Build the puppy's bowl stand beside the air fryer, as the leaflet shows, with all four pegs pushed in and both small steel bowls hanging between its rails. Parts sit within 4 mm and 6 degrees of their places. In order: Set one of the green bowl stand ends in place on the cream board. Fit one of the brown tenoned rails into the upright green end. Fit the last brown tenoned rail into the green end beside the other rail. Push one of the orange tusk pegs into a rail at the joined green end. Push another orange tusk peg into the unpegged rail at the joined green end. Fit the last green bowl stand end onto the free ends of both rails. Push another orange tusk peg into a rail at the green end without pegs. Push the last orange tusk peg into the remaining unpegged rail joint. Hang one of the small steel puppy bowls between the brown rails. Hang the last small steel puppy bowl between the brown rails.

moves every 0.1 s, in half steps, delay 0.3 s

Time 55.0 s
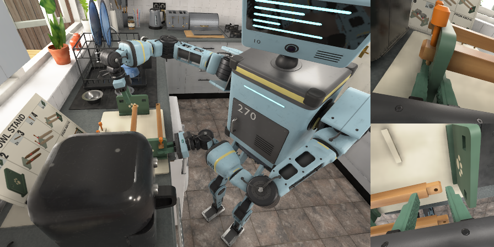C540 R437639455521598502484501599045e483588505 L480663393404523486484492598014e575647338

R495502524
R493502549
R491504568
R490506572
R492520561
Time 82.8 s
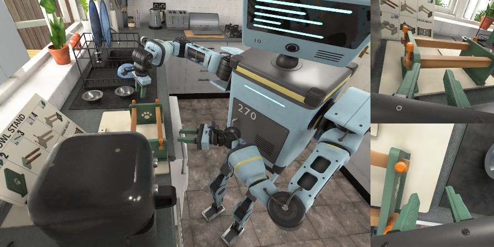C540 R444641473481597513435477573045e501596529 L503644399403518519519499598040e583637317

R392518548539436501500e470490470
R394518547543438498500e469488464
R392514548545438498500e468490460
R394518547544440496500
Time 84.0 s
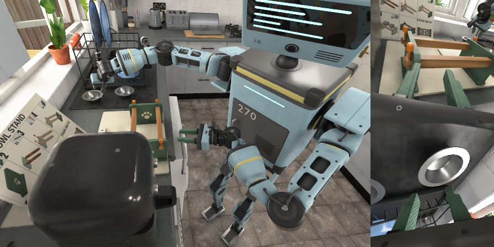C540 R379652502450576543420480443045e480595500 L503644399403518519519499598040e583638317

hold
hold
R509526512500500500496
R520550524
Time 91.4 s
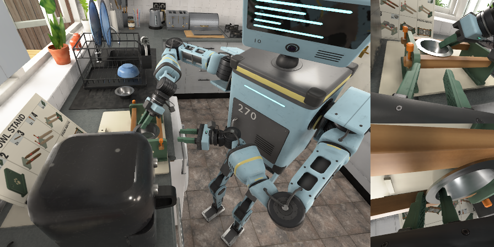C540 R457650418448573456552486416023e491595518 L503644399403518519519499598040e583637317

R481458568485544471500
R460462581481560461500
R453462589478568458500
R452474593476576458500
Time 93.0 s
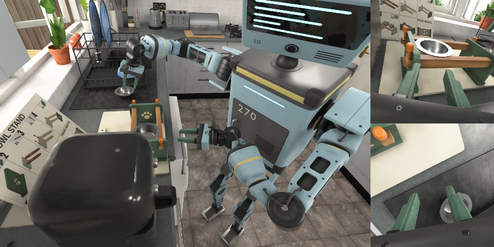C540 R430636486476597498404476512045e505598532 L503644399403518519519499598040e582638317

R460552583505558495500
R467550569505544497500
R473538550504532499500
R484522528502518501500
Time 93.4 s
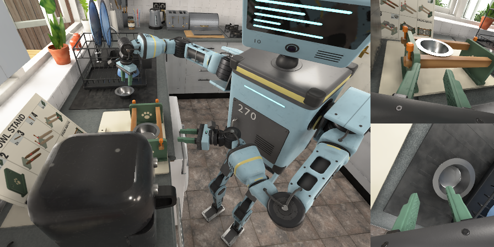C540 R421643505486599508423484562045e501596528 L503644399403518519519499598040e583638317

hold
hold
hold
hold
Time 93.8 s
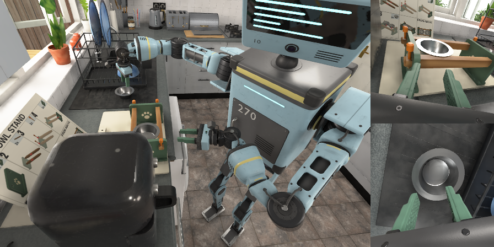C540 R416650514490599512438484577045e497596525 L503644399403518519519499598040e583638317

hold
hold
R498500499
hold
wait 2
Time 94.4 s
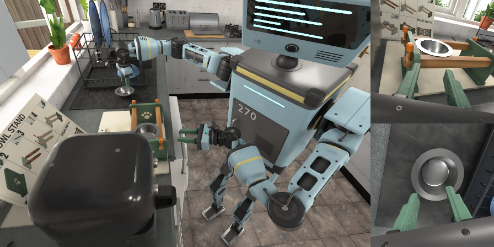C540 R416650514489599512437484576045e497596525 L503644399403518519519499598040e583637317

R506522490500500500495
R512542481
R515552476
R515552478498498500500
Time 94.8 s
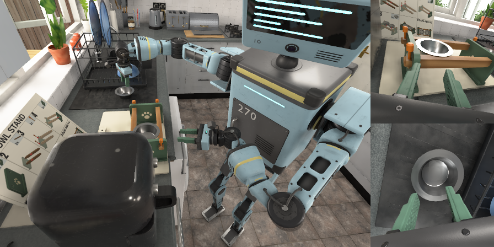C540 R416650514489599512437484576045e497596525 L503644399403518519519499598040e583638317

R509546486
R505538495498500500500
R500534500
R499530502
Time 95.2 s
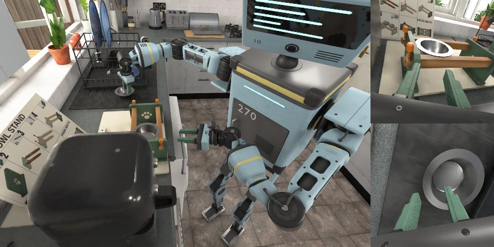C540 R419661509489599512437484576040e498597525 L503644399403518519519499598040e583638317

R498516500
R500506500
hold
R500500500500500500460
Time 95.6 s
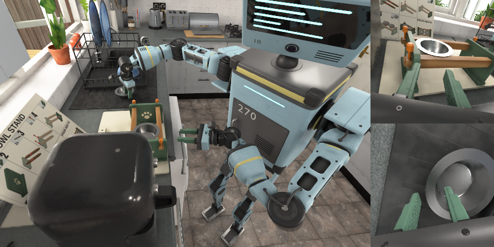C540 R419668509489599511437484576040e497598525 L503644399403518519519499598040e583638317

hold
hold
hold
hold
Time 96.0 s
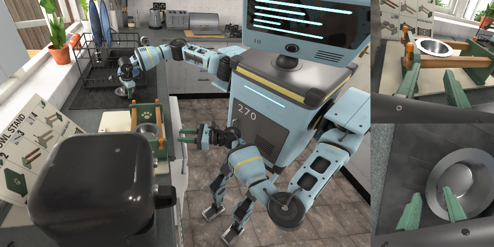C540 R419668509489599511437484576029e497598525 L503644399403518519519499598040e583637317

hold
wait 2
R500476500
R501450498
R504434493500502500500
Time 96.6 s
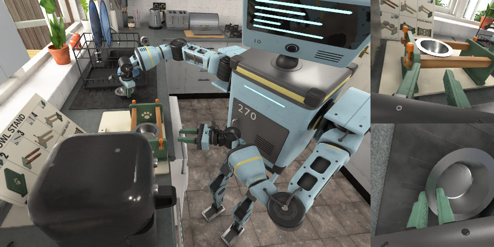C540 R419668509489599512437484576015e497598525 L503644399403518519519499598040e583638317

R507430484500506500500
R510420473500510500500
R514410462502514500500
R519406457502516500500
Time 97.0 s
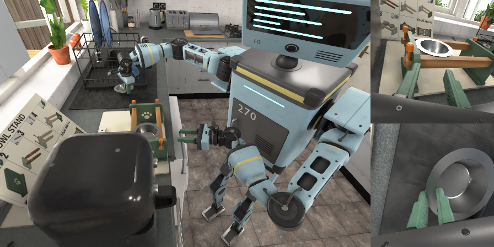C540 R419660508489599511437484576015e498597526 L503644399403518519519499598040e583638317

R520406452500516500500
R521410450500518498500
R525418441500522498500
R530438427500528500500
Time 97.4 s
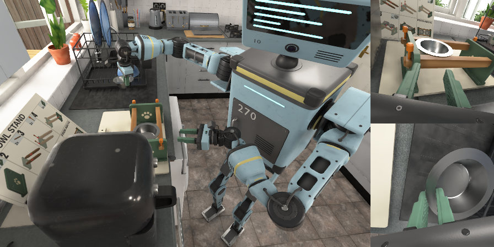C540 R422641501490599512445484582015e498595525 L503644399403518519519499598040e583638317

R535456414502534500500e475478471
R540476406502536500500
R541484404500538500500
R543492404500540498500
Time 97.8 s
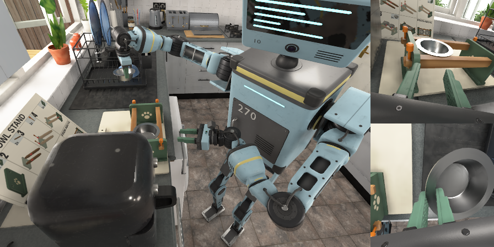C540 R428624488493599513459485590015e494592521 L503644399403518519519499598040e583637317

R543492404500540498500
R543494404500538500500
R543494402500538500500
R543502402500536500500e473482445
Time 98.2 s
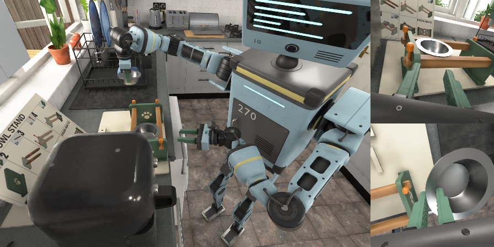C540 R437620468497599515486485598015e488589514 L503644399403518519519499598040e583638317

R541514404500534500500e478484450
R539528411500530500500
R537538420500524498500
R530536435500516498500
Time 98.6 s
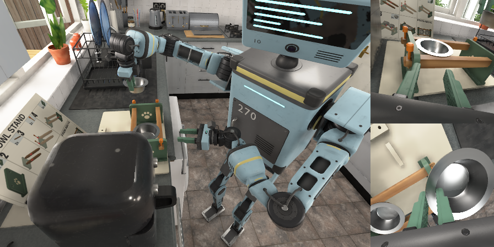C540 R446619447502599515513484598015e482586503 L503644399403518519519499598040e583638317

R520526454498512500500
R511514475
R504506493500502500500
hold
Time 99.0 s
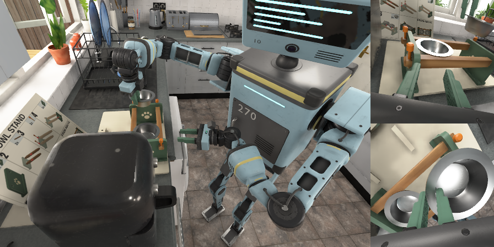C540 R454626430506599515531484594015e478585493 L503644399403518519519499598040e583638317

hold
hold
R500498500
hold
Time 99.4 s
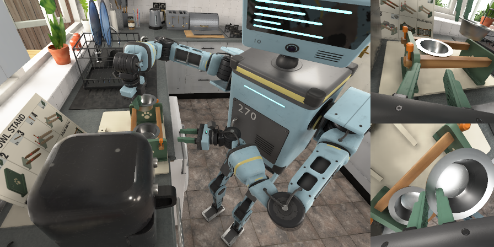C540 R455628427506599514533485593015e477586491 L503644399403518519519499598040e583637317

R500496500
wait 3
R503524503508502498500
R505546505514504497500
R505554503512504497500
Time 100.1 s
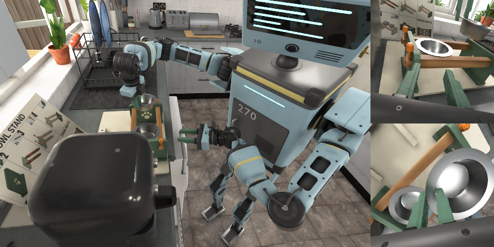C540 R455628427506599514533485593015e477586491 L503644399403518519519499598040e583637317

R502550501506502499500
R500550502
R500550502
R500544500e500508500
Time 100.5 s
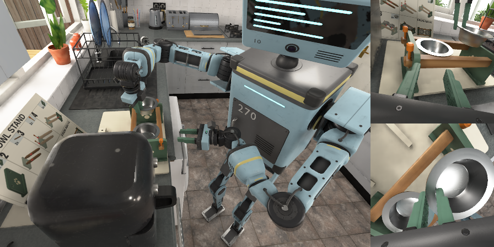C540 R456635427508598520535478591015e477588489 L503644399403518519519499598040e583638317

R500536500
R500528500
R502524500
R500512500
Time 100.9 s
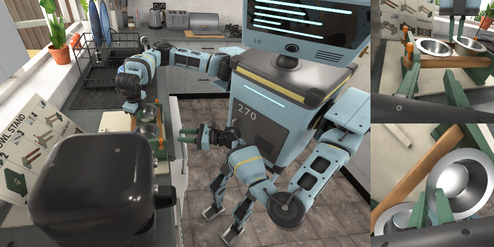C540 R456646427508597521535477591015e476591489 L503644399403518519519499598040e583637317

hold
hold
hold
hold
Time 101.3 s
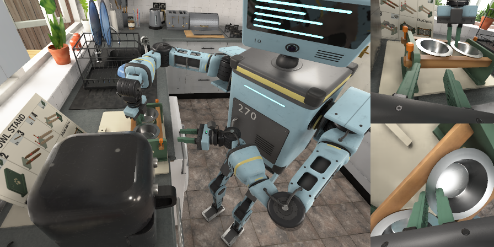C540 R456651427508597521535477591015e476593489 L503644399403518519519499598040e583637317

hold
hold
R500502500
hold
hold
R500502500498500500514
R500502500499500502509
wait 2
R499484496 L507498496500500500540
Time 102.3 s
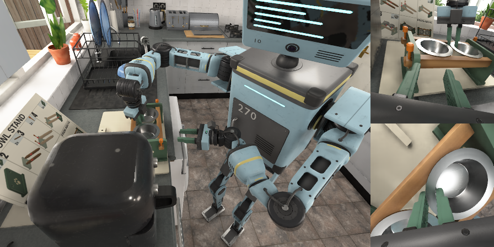C540 R456651427509597521535477591015e476593489 L503644399403518519519499598040e583637317

R500460492 L522496487
R519444485 L532494478
R552442486 L534494478
R577448486 L532496480
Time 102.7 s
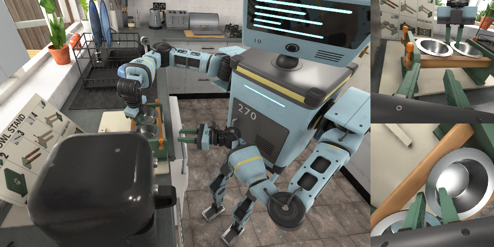C540 R456650427508597521535478591024e476593489 L503644399403518519519499598040e583637317

R586450488 L530496481
R588452488 L523496484
R589452487e500472492 L510498491
R589454487501502498540
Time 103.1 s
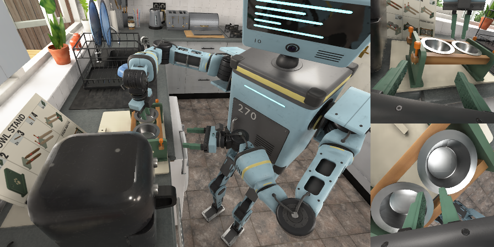C540 R466638424507598521535478591024e477589489 L510643395403518519519499598080e588637312

R590452489500502498540
R588450488500500498540
R586454488500500498540
R575462488500500498540
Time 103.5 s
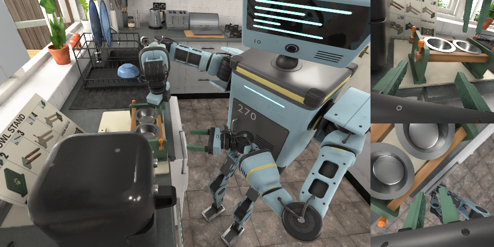C540 R485628422507597521536477591024e477584487 L513643393404518519519499598080e591637310

R560470492501500498540
R538480495501500498538
hold
R504498499
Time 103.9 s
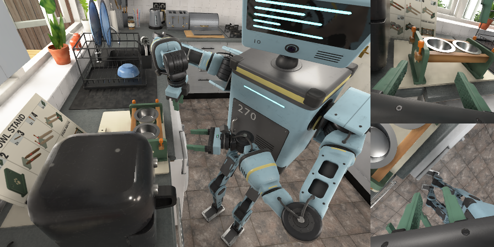C540 R502619420507598521536478591042e477577481 L513642393403518519519499598080e590637310

hold
hold
hold
hold
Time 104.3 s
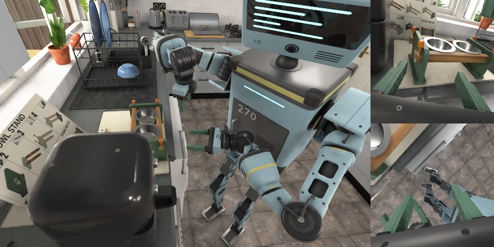C540 R507616419508597521535477591064e477575479 L513643393403518519519499598080e590637310

hold
hold
hold
hold
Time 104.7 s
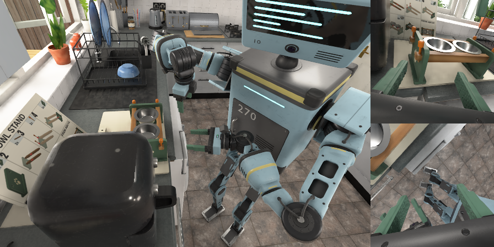C540 R507616419508597521535477591080e477575479 L513643393403518519519499598080e590637310

hold
hold
hold
hold
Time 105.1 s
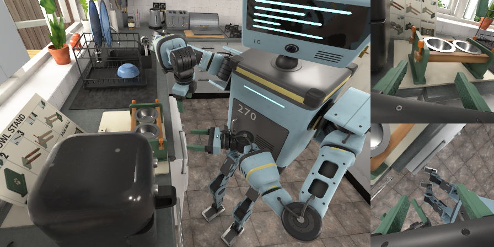C540 R507616419508597521535477591080e477575479 L513643393403518519519499598080e590637310

hold
hold
hold
hold
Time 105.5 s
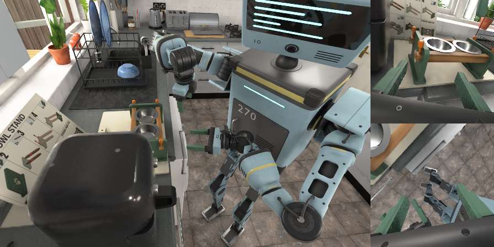C540 R507616419508597521535477591080e477575479 L513643393403518519519499598080e590637310

done
